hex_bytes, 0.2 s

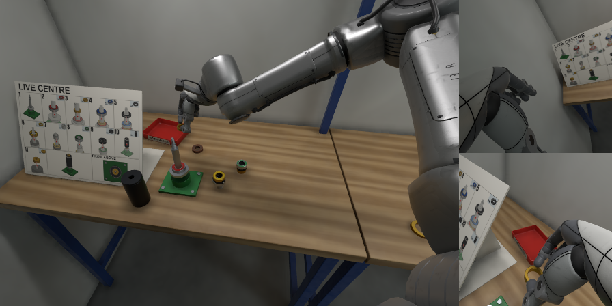R -142 379 547, -37 92 -13, -34 -1 94, 12, tips 16 31 122, 18 70 124, 7 49 68, -11 46 61. L -629 56 117, 0 100 0, 34 0 -94, 104, tips 9 10 133, 25 -112 135, 7 -113 135, -11 -113 131. Base. Head -20 41. Camera 557, 0 66 75, 100 0 0

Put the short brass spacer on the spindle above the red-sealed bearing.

9486A9731800800800FFF80080D8008007F3800800800800800800800800800800800800800000800800800800800800800800800800800800800800800800800
